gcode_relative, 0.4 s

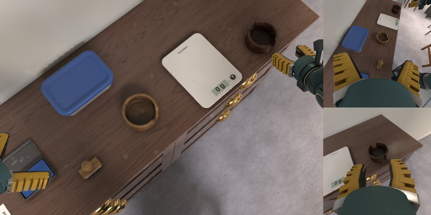R 748 -173 132, 78 32 -54, 38 -92 0, 50. L 392 444 286, 63 -46 -63, -58 -81 1, 87. Camera 314 156 949, 30 2 -96, 7 -100 0

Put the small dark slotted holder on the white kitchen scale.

T1 G91 G1 X58.5 Y-6.0 Z-23.5 A-0.2 B1.3 C-10.5 S49.0
